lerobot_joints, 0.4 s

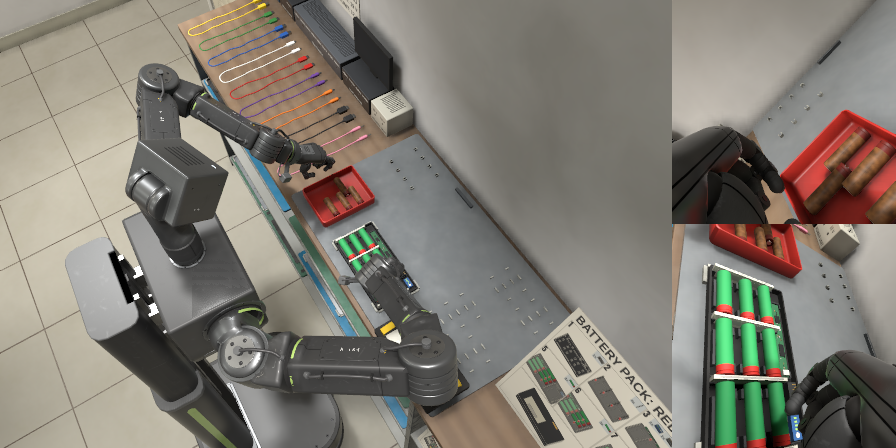R joints 105 40 -128 127 53 -44 54, 414 -90 81, -5 -18 -98, 66 73 -16, 18, tips 13 17 91, 14 60 92, 6 36 62, -8 34 56, -18 33 50. L joints 98 81 -123 136 29 -51 73, 430 271 101, 10 -1 -99, -99 10 -10, 13, tips 14 -21 90, 14 -57 92, 5 -36 62, -9 -34 55, -18 -32 50. Torso joints 710. Base. Camera 103 -617 1370, 19 49 -85, 88 -47 -7
{"right_j1.pos": 104.9, "right_j2.pos": 39.8, "right_j3.pos": -127.7, "right_j4.pos": 127.1, "right_j5.pos": 53.0, "right_j6.pos": -44.3, "right_j7.pos": 53.8, "right_grip.pos": 23, "right_thumb_x.pos": 13.4, "right_thumb_y.pos": 17.2, "right_thumb_z.pos": 90.8, "right_index_x.pos": 13.8, "right_index_y.pos": 59.8, "right_index_z.pos": 91.9, "right_middle_x.pos": 5.7, "right_middle_y.pos": 36.4, "right_middle_z.pos": 62.2, "right_ring_x.pos": -8.2, "right_ring_y.pos": 34.1, "right_ring_z.pos": 55.6, "right_little_x.pos": -18.1, "right_little_y.pos": 32.6, "right_little_z.pos": 50.0, "left_j1.pos": 98.4, "left_j2.pos": 81.4, "left_j3.pos": -123.0, "left_j4.pos": 136.0, "left_j5.pos": 29.2, "left_j6.pos": -50.9, "left_j7.pos": 73.3, "left_grip.pos": 16, "left_thumb_x.pos": 14.1, "left_thumb_y.pos": -21.4, "left_thumb_z.pos": 90.1, "left_index_x.pos": 14.3, "left_index_y.pos": -57.2, "left_index_z.pos": 91.5, "left_middle_x.pos": 5.3, "left_middle_y.pos": -36.2, "left_middle_z.pos": 62.1, "left_ring_x.pos": -8.6, "left_ring_y.pos": -34.1, "left_ring_z.pos": 55.3, "left_little_x.pos": -18.2, "left_little_y.pos": -32.3, "left_little_z.pos": 50.3, "t1.pos": 710.3, "forward.pos": 0.0, "left.pos": 0.0, "turn_left.pos": 0.0}

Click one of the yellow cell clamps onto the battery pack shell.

{"right_j1.pos": 101.2, "right_j2.pos": 58.8, "right_j3.pos": -125.0, "right_j4.pos": 120.5, "right_j5.pos": 102.4, "right_j6.pos": -33.1, "right_j7.pos": -36.2, "right_grip.pos": 20, "right_thumb_x.pos": 13.5, "right_thumb_y.pos": 18.9, "right_thumb_z.pos": 90.8, "right_index_x.pos": 13.6, "right_index_y.pos": 58.6, "right_index_z.pos": 92.0, "right_middle_x.pos": 5.7, "right_middle_y.pos": 36.4, "right_middle_z.pos": 62.3, "right_ring_x.pos": -8.2, "right_ring_y.pos": 34.1, "right_ring_z.pos": 55.7, "right_little_x.pos": -17.9, "right_little_y.pos": 32.6, "right_little_z.pos": 50.1, "left_j1.pos": 98.5, "left_j2.pos": 81.3, "left_j3.pos": -123.1, "left_j4.pos": 135.9, "left_j5.pos": 29.2, "left_j6.pos": -51.0, "left_j7.pos": 73.4, "left_grip.pos": 15, "left_thumb_x.pos": 14.2, "left_thumb_y.pos": -21.6, "left_thumb_z.pos": 90.2, "left_index_x.pos": 14.4, "left_index_y.pos": -57.0, "left_index_z.pos": 91.5, "left_middle_x.pos": 5.3, "left_middle_y.pos": -36.2, "left_middle_z.pos": 61.8, "left_ring_x.pos": -8.7, "left_ring_y.pos": -34.1, "left_ring_z.pos": 55.3, "left_little_x.pos": -17.9, "left_little_y.pos": -32.3, "left_little_z.pos": 50.5, "t1.pos": 710.3, "forward.pos": 0.0, "left.pos": 0.0, "turn_left.pos": 0.0}
